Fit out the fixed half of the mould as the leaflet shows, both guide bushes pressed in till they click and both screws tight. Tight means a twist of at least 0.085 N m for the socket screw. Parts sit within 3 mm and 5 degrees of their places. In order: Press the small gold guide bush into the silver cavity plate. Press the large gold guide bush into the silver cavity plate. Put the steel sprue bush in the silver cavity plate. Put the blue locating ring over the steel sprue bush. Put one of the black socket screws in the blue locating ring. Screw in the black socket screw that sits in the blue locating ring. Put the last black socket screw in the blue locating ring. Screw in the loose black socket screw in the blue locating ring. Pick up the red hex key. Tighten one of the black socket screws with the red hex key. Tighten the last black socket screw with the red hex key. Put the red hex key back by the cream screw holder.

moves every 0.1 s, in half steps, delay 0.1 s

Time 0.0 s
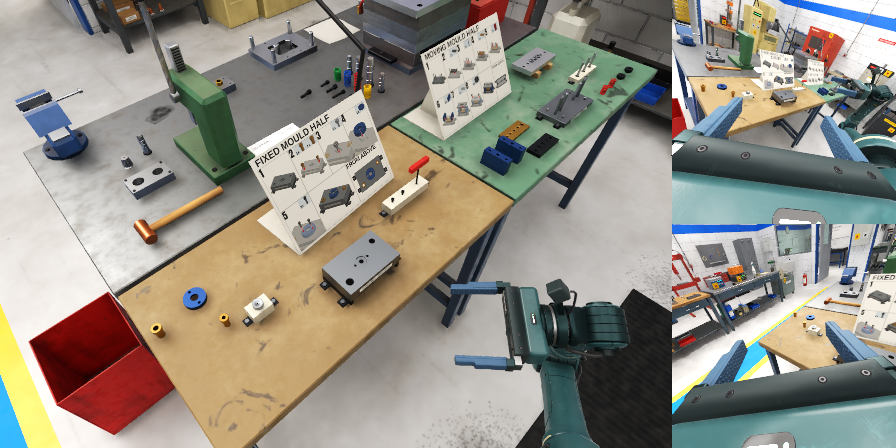C551 R543659324402516511510492599110e611721335 L480651235504512599599490498110e461711150

hold
R500496500 L500498500
R500488500e500490500 L500490500e500490500
R500478500e498480499 L500478500e500478500
R500470500e498470499 L500468500e500468500
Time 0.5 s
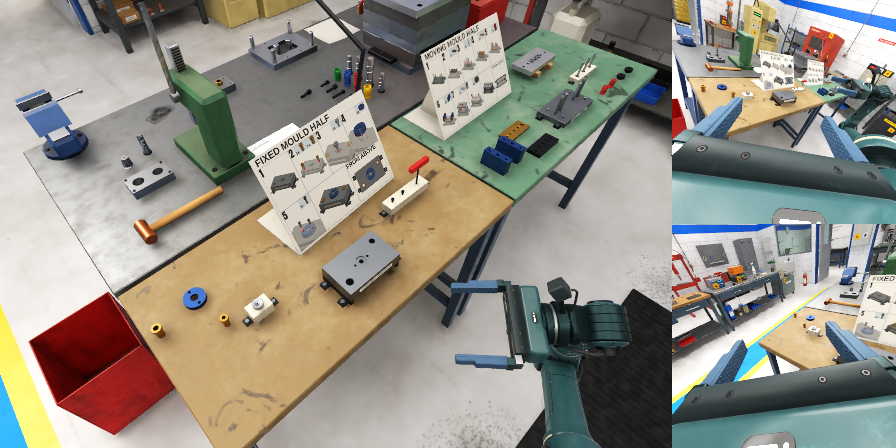C551 R543656324402516511510492599110e611718335 L480649235504512599599490498110e461709150

R500460500e502460501 L500460500e499460502
R500450500e503448503 L500450500e497450503
R500450500e503450503 L500450500e497450501
R500458500e502458501 L500458500e500458500
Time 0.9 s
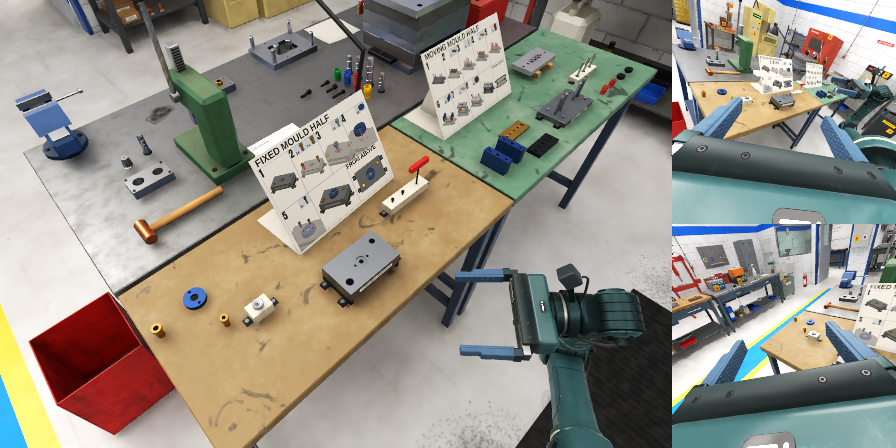C551 R543646324402516511510492599110e612708335 L480639235504512599599490497110e461699150

R500460500e500460500 L500460500e500460500
R500460500e500460500 L500460500e500460500
R500462500e500462500 L500460500e500462500
R500464500e498464499 L500462500e500464500
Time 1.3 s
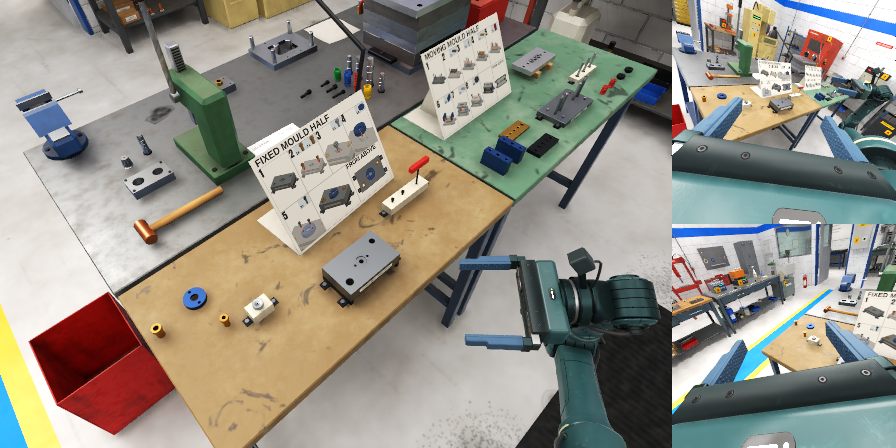C551 R543639324402516511510492599110e612701335 L480631235504512599599490497110e461692150

R500460500e500460500 L500460500e500460500
R500460500e500460500 L500460500e501460498
R500460500e500460500 L500460500e500460500
R500462500e500462500 L500462500e500462500
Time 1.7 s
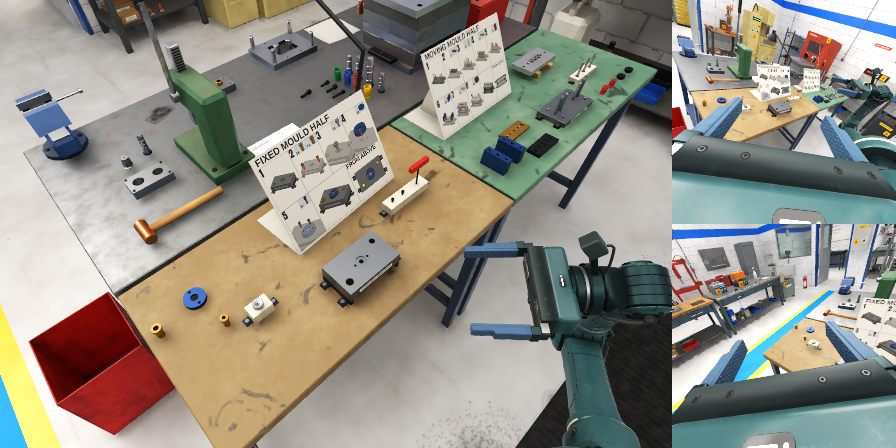C551 R543630324402516511510492599110e612693335 L480622235504512599599490497110e461684150

R500462500e500462500 L500462500e500464500
R500460500e500462500 L500462500e500462500
R500460500e500460500 L500460500e500460500
R500462500e500462500 L500462500e500462500
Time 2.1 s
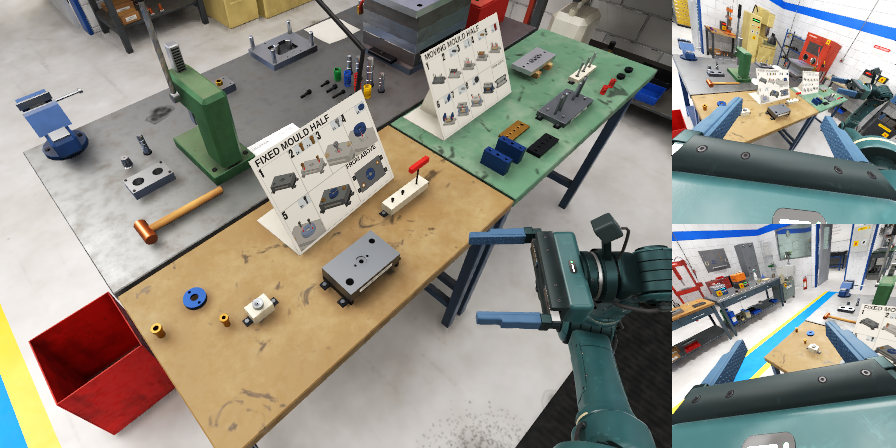C551 R543620324402516511510492599110e612682335 L480613235504512599599490497110e461673150

R500464500e500464500 L500464500e500464500
R500464500e498466499 L500466500e501464498
R500462500e498464499 L500462500e501462498
R500460500e500462500 L500460500e500460500
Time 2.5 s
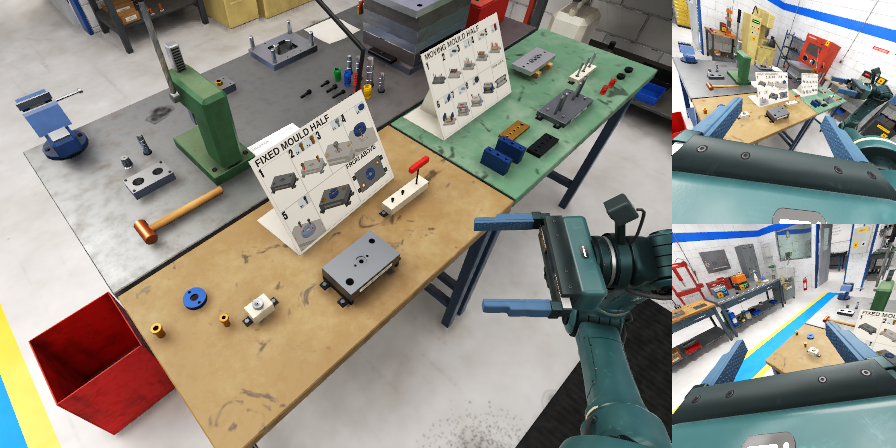C551 R543614324402516511510492599110e612676335 L480606235504512599599490497110e461667150

R500464500e501464498 L500462500e500464500
R500472500e497474497 L500472500e503470497
R500482500e495484496 L500482500e503482497
hold
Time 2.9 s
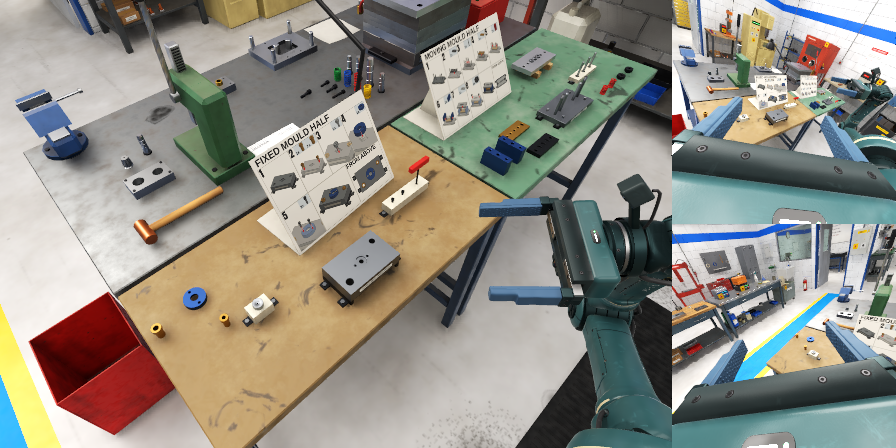C551 R543607324402516511510492599110e612669335 L480599235504512599599490497110e461659150

hold
hold
hold
hold
hold
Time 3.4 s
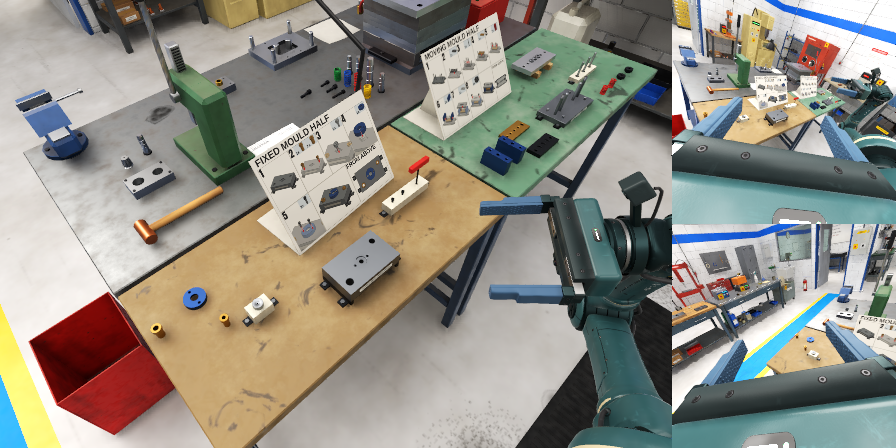C551 R543606324402516511510492599110e611668335 L480599235504512599599490497110e461659150

B503497498
B507493495
B512489491
B516484488
B521480485
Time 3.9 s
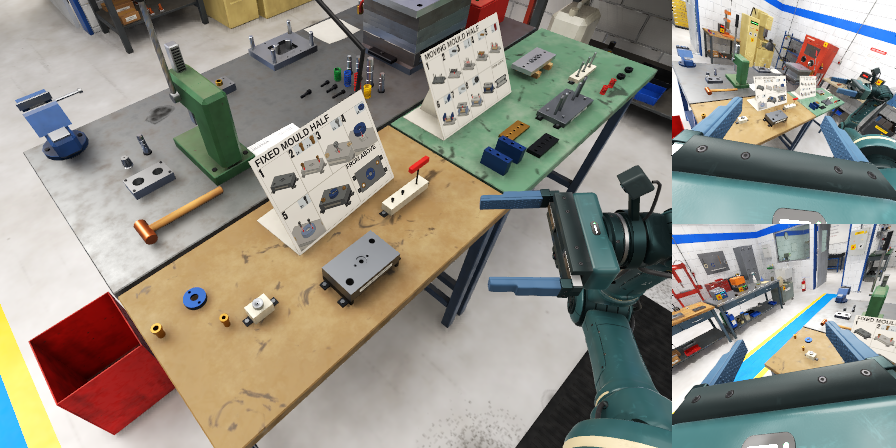C551 R543606328402516513512492599110e612668338 L480599239505512599599490496110e459659155

B524476483
B528472480
B531469478
B533466475
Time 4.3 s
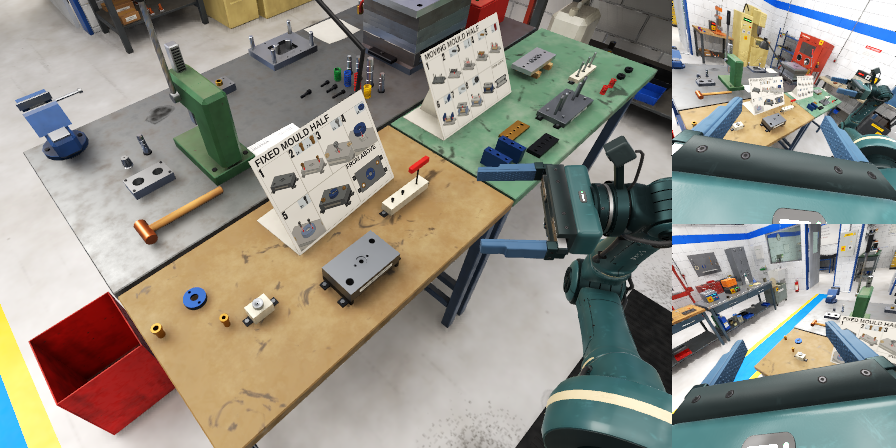C551 R545606343403516518517492598110e614668349 L477599258510512599599490491110e452659174

B535464474
B537463473
B538462472
B539461471
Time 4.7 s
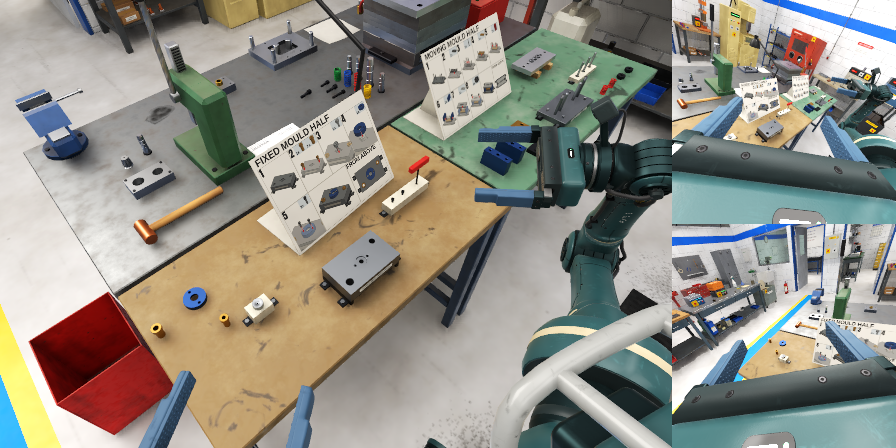C551 R549606365405516525524492597110e618668366 L475599286518512598598490483110e444659204

B539461471
B538462472
B536463473
B535464475
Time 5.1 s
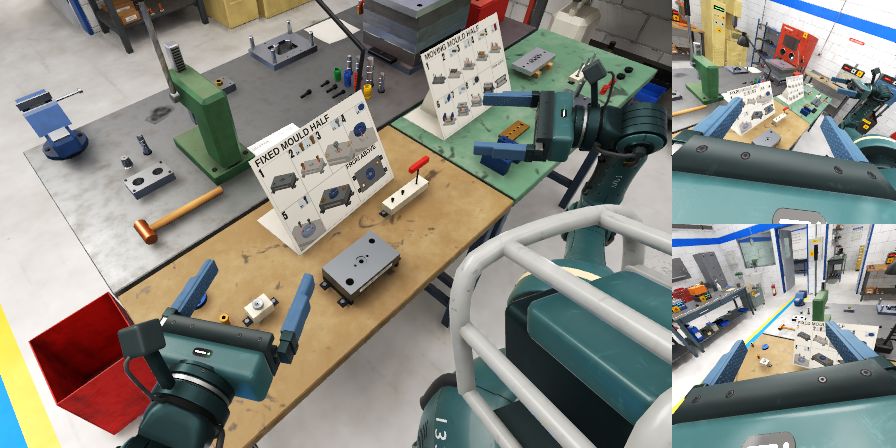C551 R555606390407516533532492594110e625668384 L474599317526512596596490475110e437659238

B533467476
B530470478
B527473480
B523477483
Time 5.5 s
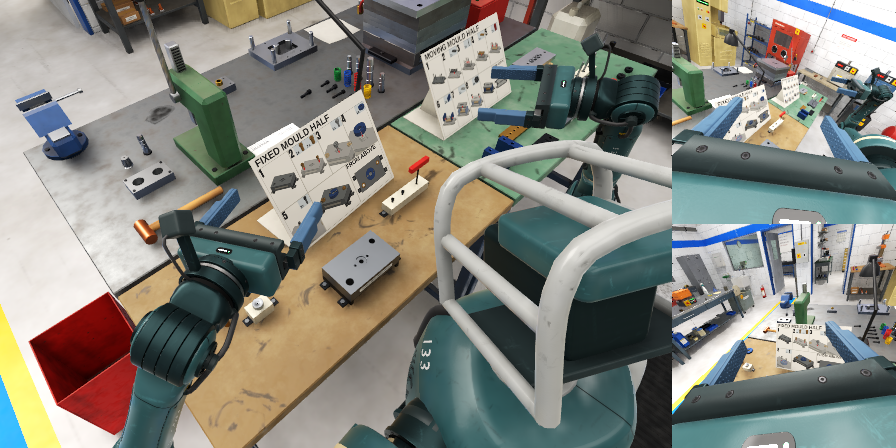C551 R563606410410516540539492592110e632668399 L477599343533512594594490468110e433659267

B519481486
B515485489
B511489492
B507494495
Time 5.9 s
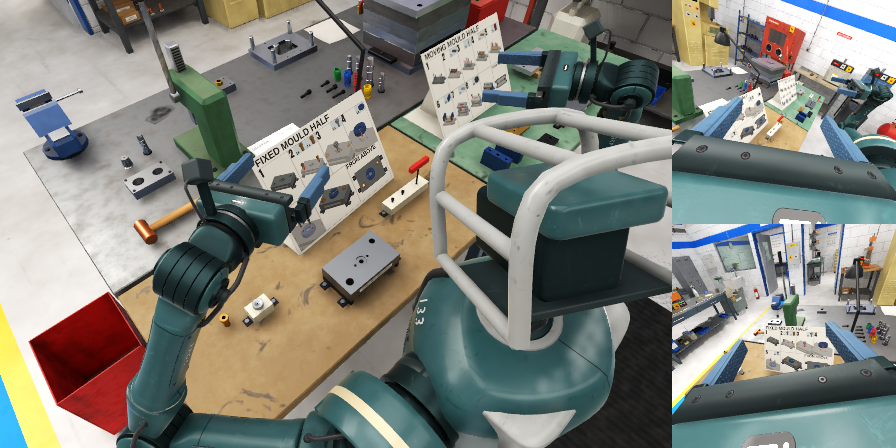C551 R568606422412516544543492590110e636668408 L479599359537512592593490464110e432659285

hold
hold
hold
hold
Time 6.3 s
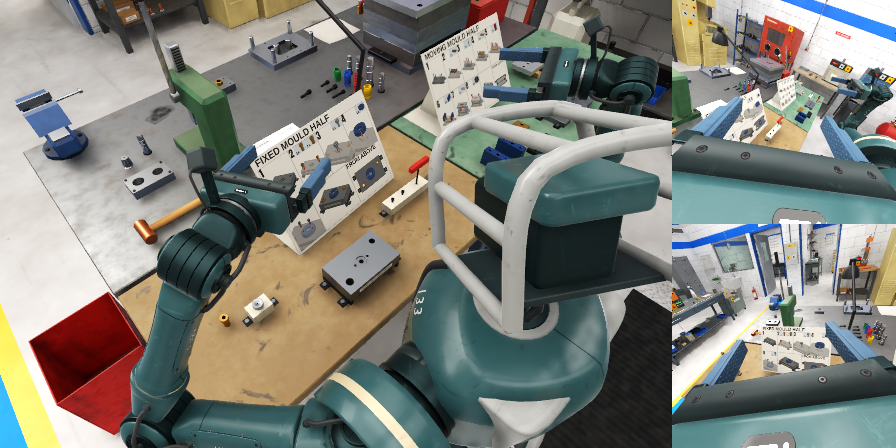C551 R569606423412516544544492590110e637668410 L479599361538512592592490463110e432659288

hold
hold
hold
L487528500496498501460
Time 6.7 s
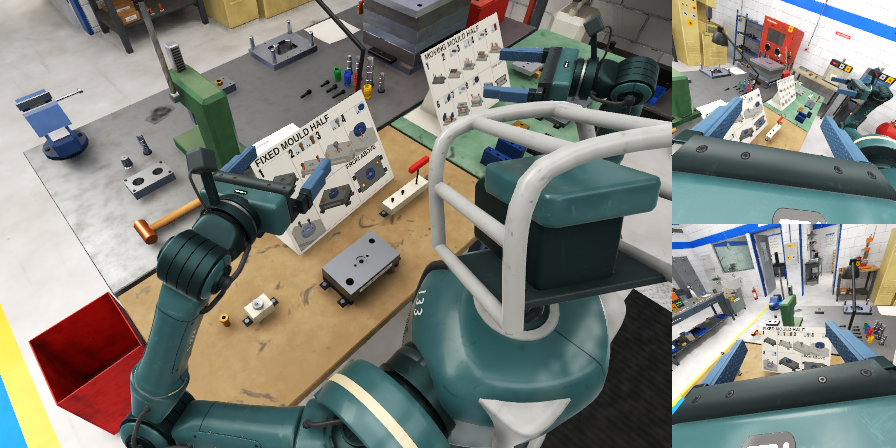C551 R569606423412516545544492590110e637668410 L479599361538512592592490463110e432659288

L473558500492496504460
L461584498490492505460
L457596497486492504460
L454602498486492504460
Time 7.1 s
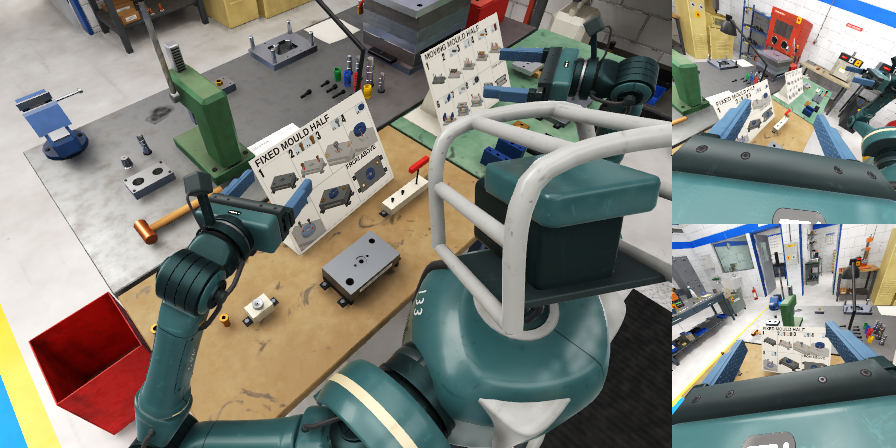C551 R569606423412516544544492590110e637668410 L472615361533520592594489468079e434669277

L452602500486490506460
L452604500486490506468e530550444
L454604498486492506500
L453604498484492505500
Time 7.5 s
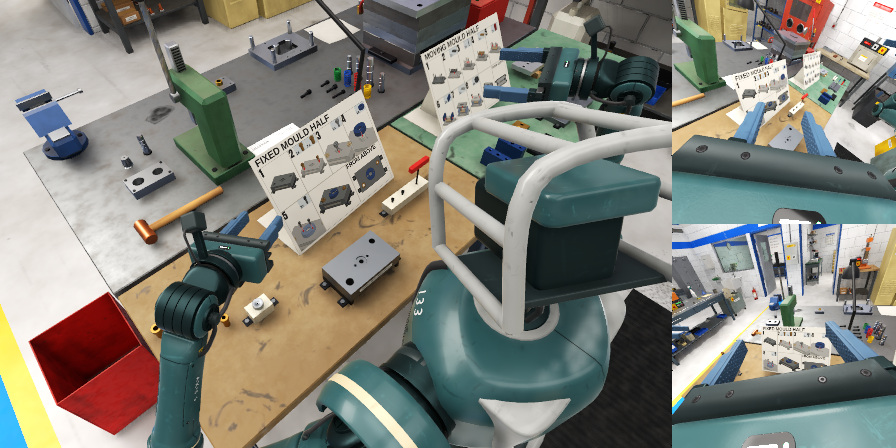C551 R569606423412516544544492590110e637668410 L463635361527529592596490475047e439677267

L453602498484490505500
L453602498486490506500
L454602498486490506500
L453602498486490504500
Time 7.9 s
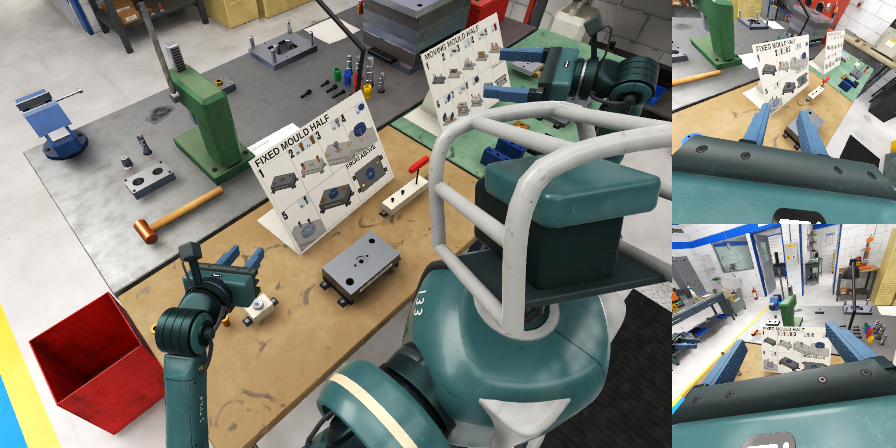C551 R569606424412516544544492590110e637668410 L453657360520540589598492482038e446684256

L453604498486492504500
L453604498486492506500
L453602498484490505500e521518486
L453602498484490505500
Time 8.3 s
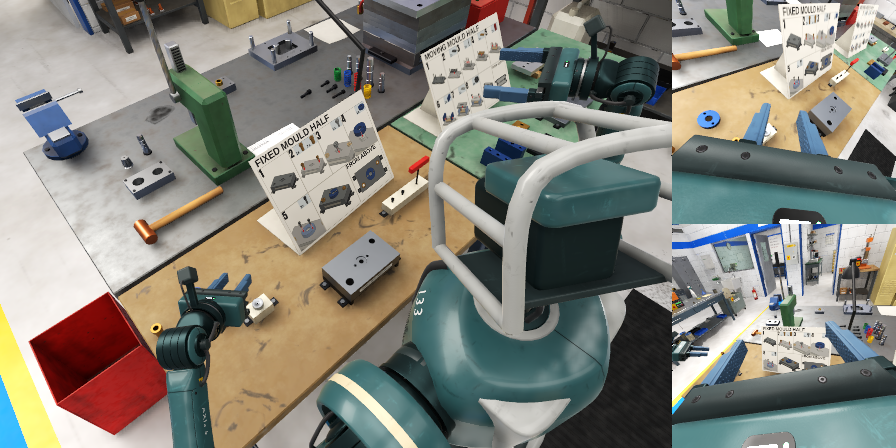C551 R569606423412516545544492590110e637668410 L443679359512550586599494489038e452688249

L453602498486490506500
L453604498486490506500
L453602498486490506500
L455598496486492506500
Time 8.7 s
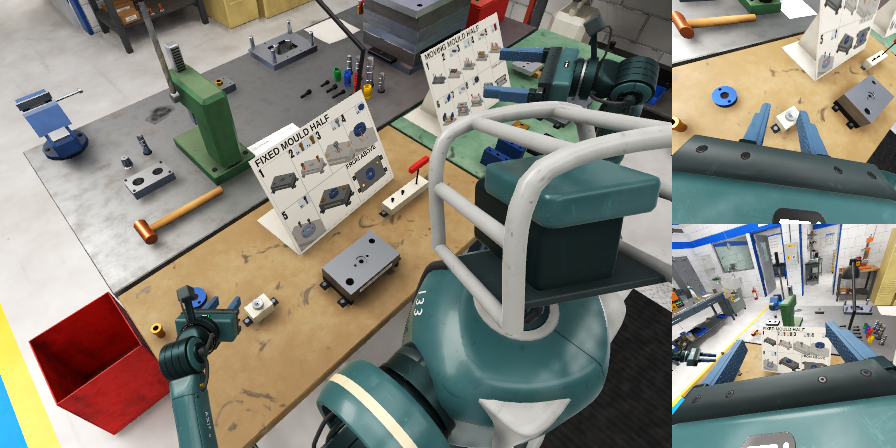C551 R569606423412516545544492590110e637668410 L432702359505560580600497497038e456692248

L458590495488492505500
L465572497491492503500
L475552499492494504500
L488526498495498503500
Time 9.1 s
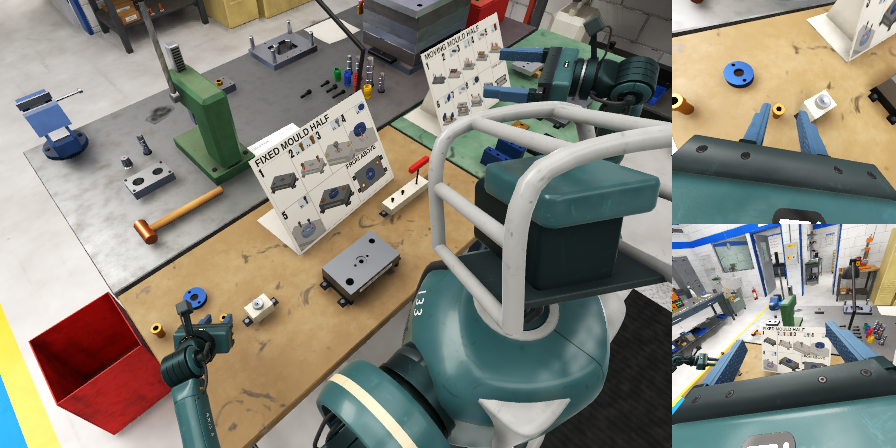C551 R569606423412516545544492590110e637668410 L424719358499566575600499502038e457694249

L496508499
hold
hold
L503510511
L504518522500498500500
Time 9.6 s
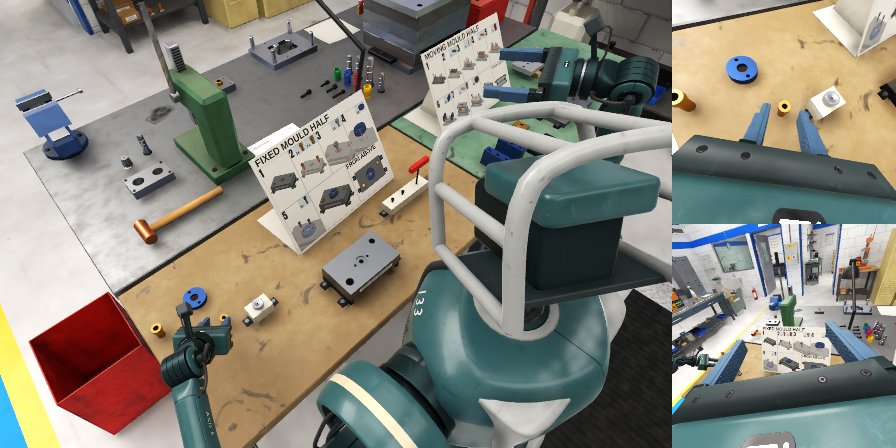C551 R569606424412516545544492590110e637668410 L423722358498567574600500503038e458695251

L502522526
L503520524
L500518521
L500514519
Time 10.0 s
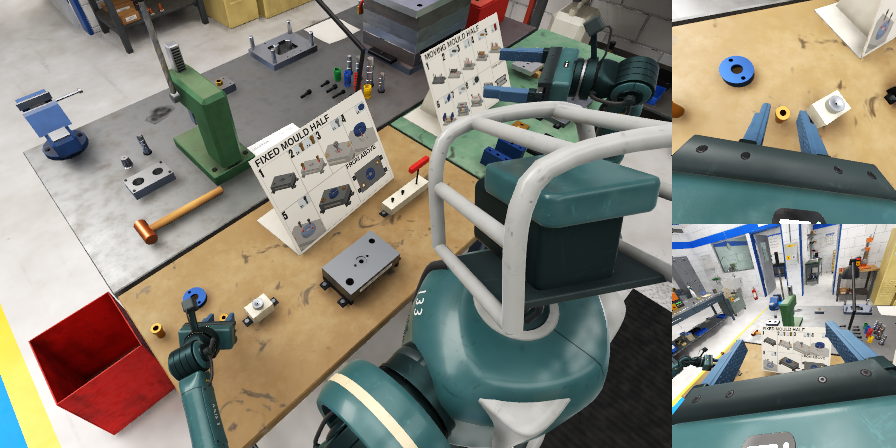C551 R569606424412516545544492590110e637668410 L424726363497567574600500504038e458697255

L501510511
hold
hold
hold
hold
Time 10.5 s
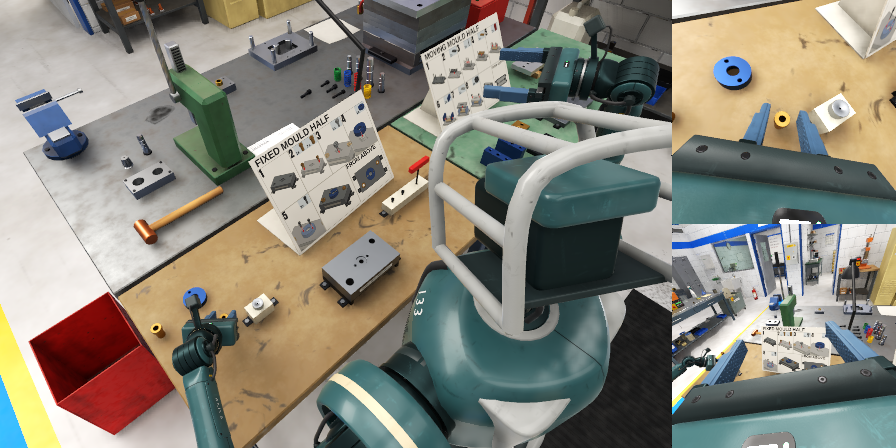C551 R569606424412516545544492590110e637668410 L424728365497567574600500504038e458698257

L500500500500500500473
hold
hold
hold
hold
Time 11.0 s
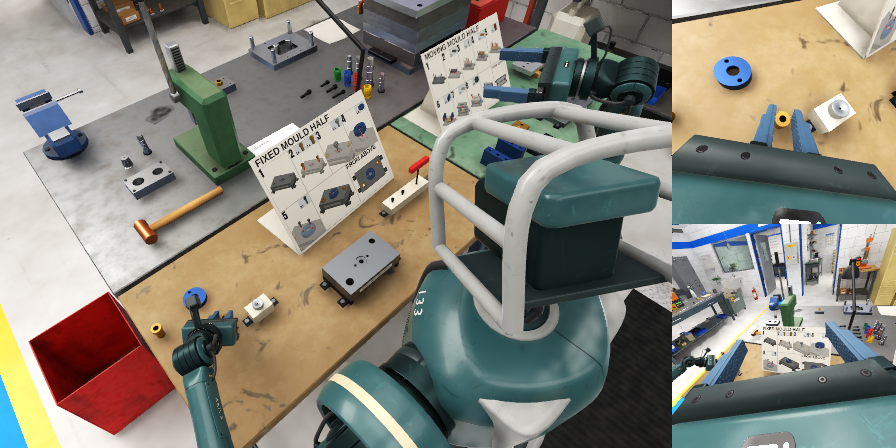C551 R569606424412516545544492590110e637668410 L424728365497567574600500504021e458698257

hold
L498494499
L498482499
L498462499e495494503
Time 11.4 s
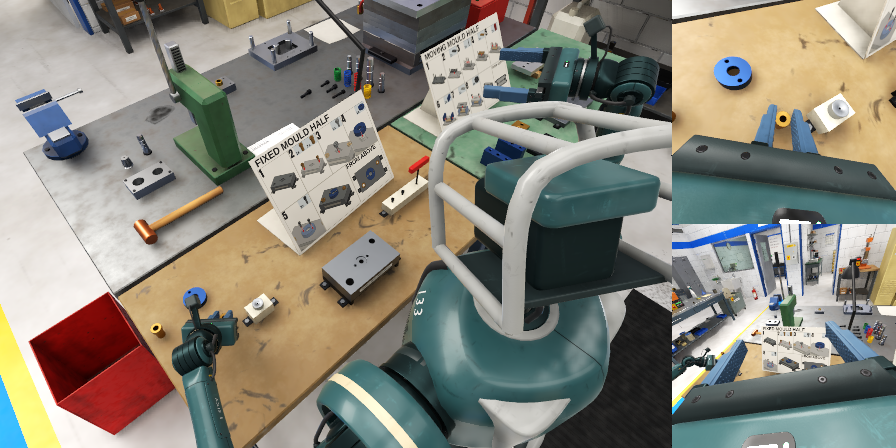C551 R569606424412516545544492590110e637668410 L424726365497567574600500504021e458698257

L500444500
L500450500
L500474500
hold
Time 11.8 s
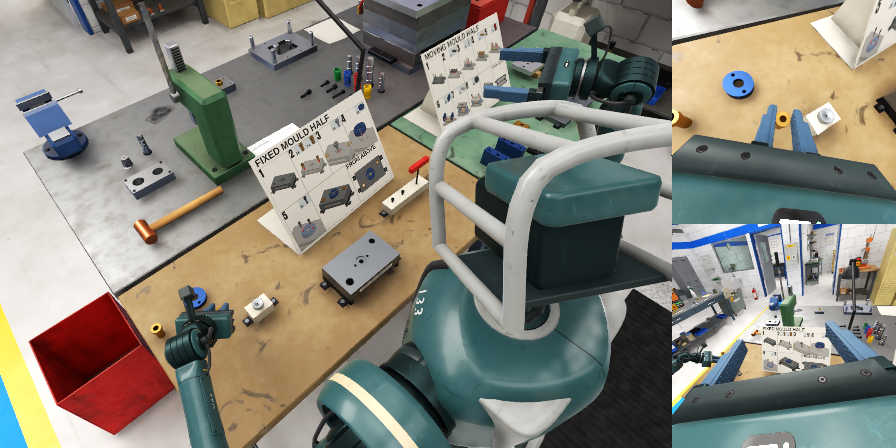C551 R569606424412516545544492590110e637668410 L424718365497567574600500504021e456696258

hold
L516480509500506500500
L534458517500512500500
L555444526500516500500
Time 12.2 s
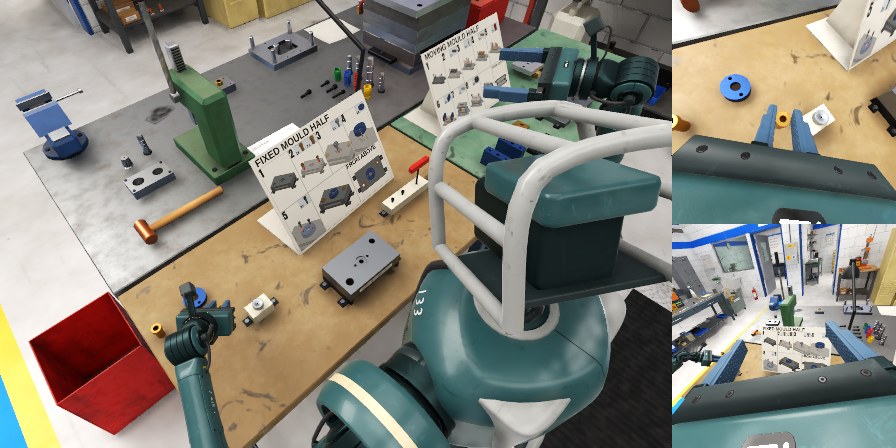C551 R569606423412516545544492590110e637668410 L426714366499567574600500501021e456696258

L571444533500520500500
L584454539500520500500
L589470543500522500500
L593486544501522498500
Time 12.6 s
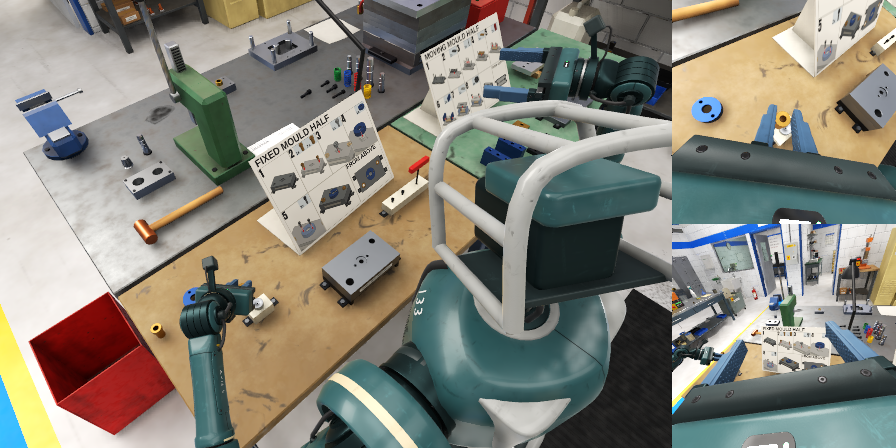C551 R569606424412516545544492590110e637668410 L442704374509567573599500487021e453695264

L595496545501520498500e515520553
L597500545502518501500
L594502546502518501500
L593502544500520500500
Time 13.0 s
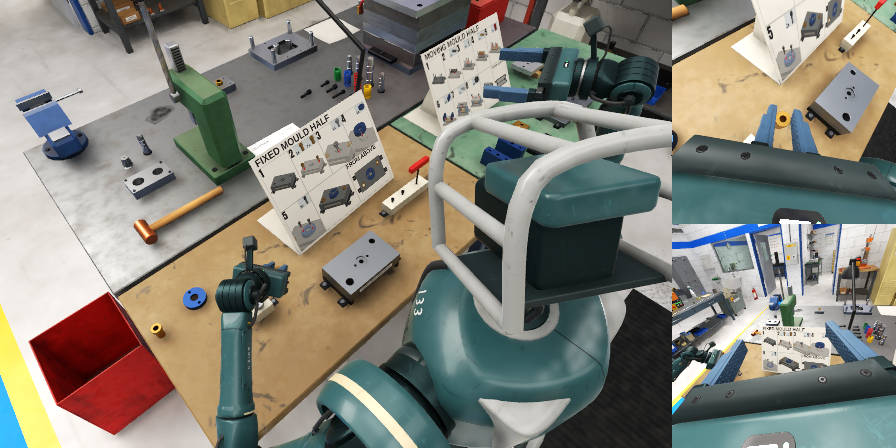C551 R569606424412516545544492590110e637668410 L462703384520567571596500473021e455698276

L595504545500520500500
L595504545500520500500
L595506545500520500500
L593510544500518500500e534510559
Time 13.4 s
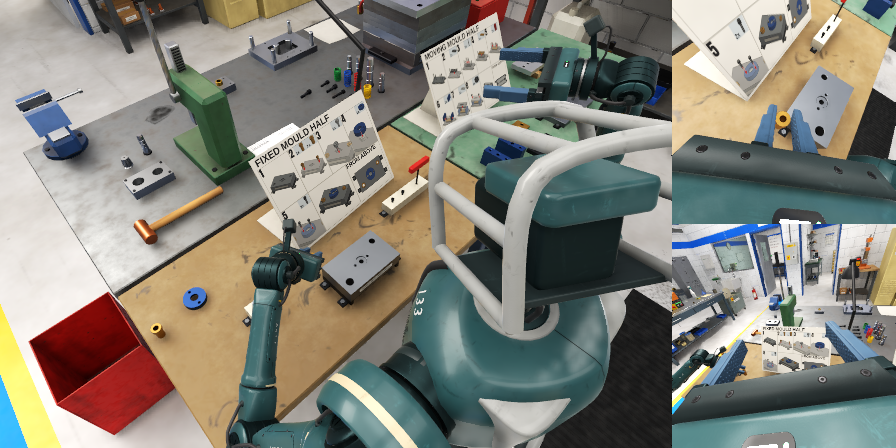C551 R569606424412516545544492590110e637668410 L482704394531567567591500458021e459700288

L591514543501518498500e539510556
L588516540501518498500e536508551
L579518535502516501500e534504546
L562516528502514501500
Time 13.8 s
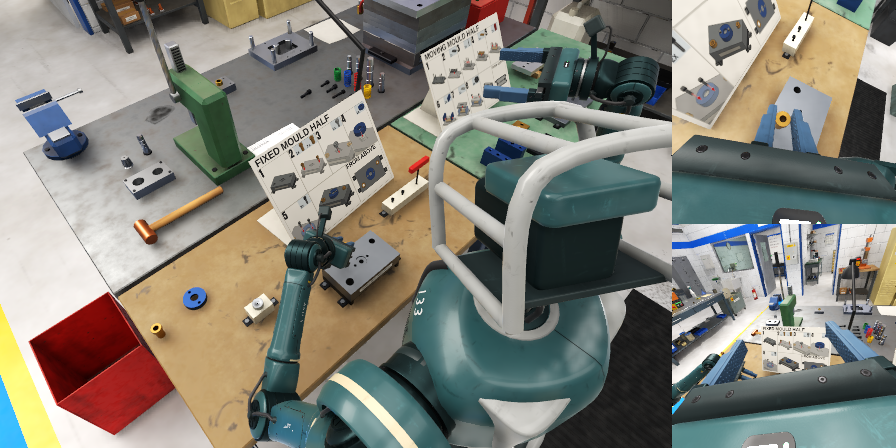C551 R569606424412516545544492590110e637668410 L503708405540567562584500445021e468702303

L544512520500510500500
L522506511
hold
hold
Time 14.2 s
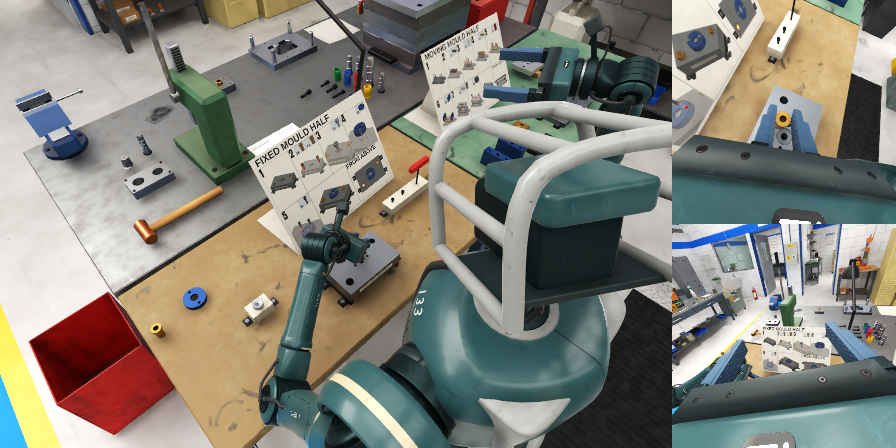C551 R569606424412516545544492590110e637668410 L509710408543567560581500442021e470702307

hold
hold
L512502514
L523504528
L530506537
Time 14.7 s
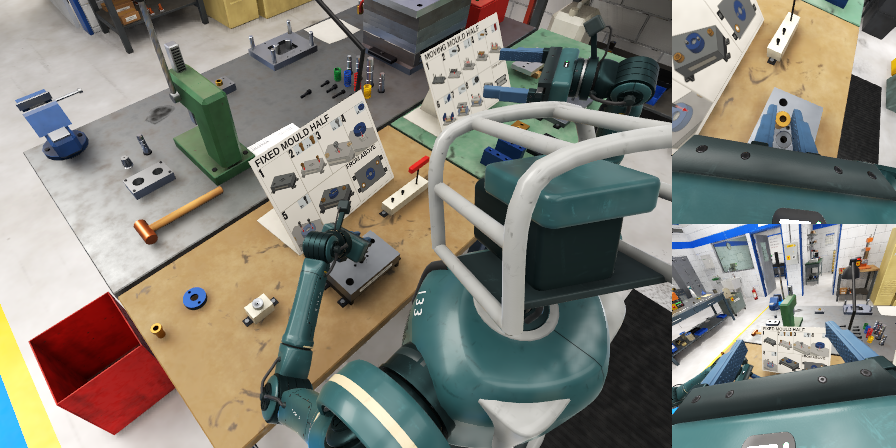C551 R569606423412516545544492590110e637668410 L512710410543567560581500442021e472702309

L532508539
L527506534
L518506524
L508508513
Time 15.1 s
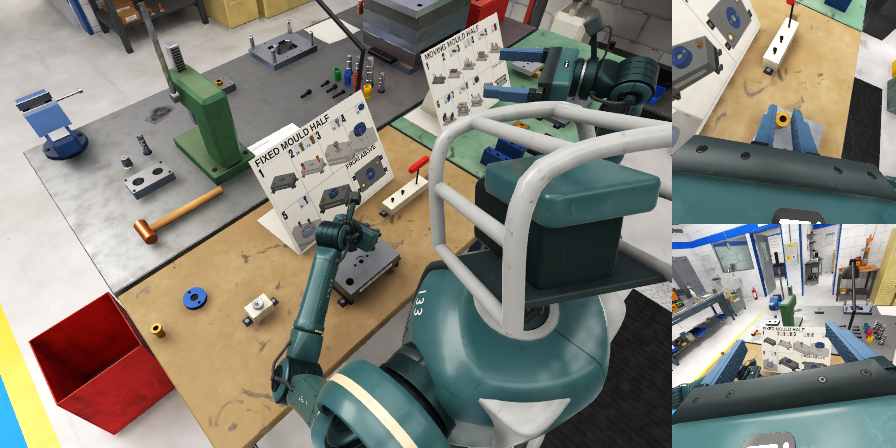C551 R569606424412516545544492590110e637668410 L517712418543567560581500442021e476700316

L503512505
L500514500
L501514498
hold
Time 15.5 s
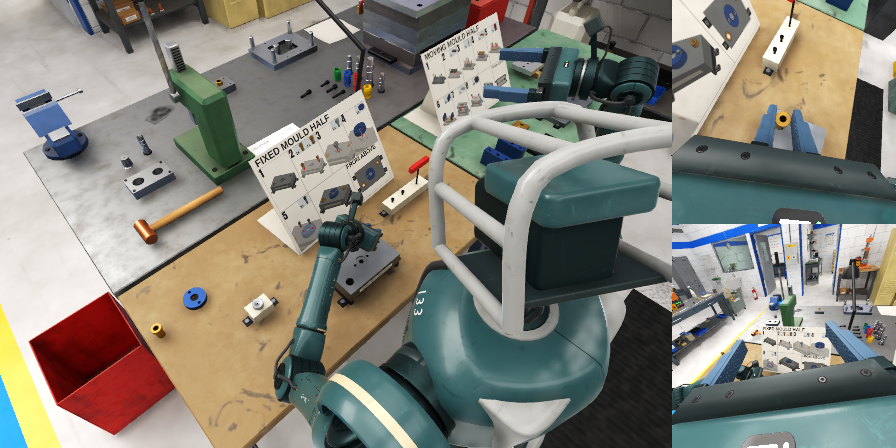C551 R569606423412516545544492590110e637668410 L518714418543567561581500442021e477701315

hold
L500498500
L498492499
L500494500500500500500
L500502500
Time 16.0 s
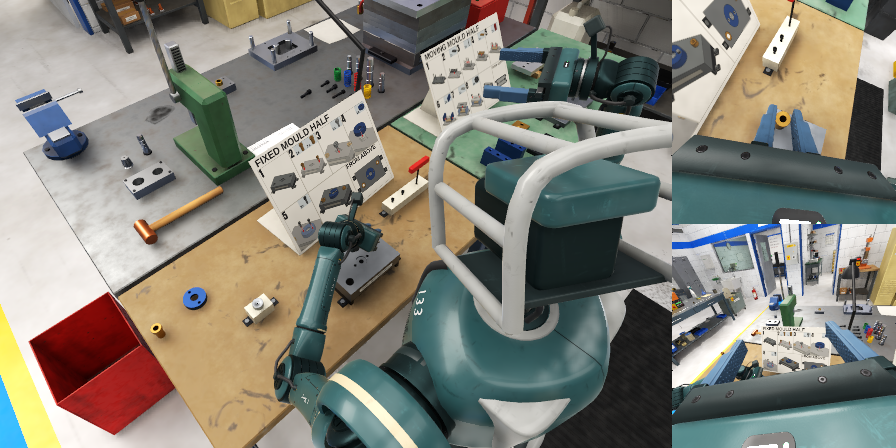C551 R569606424412516545544492590110e637668410 L517714418543567560581500442021e477700316

L500508500
L500508500
L500506500
hold
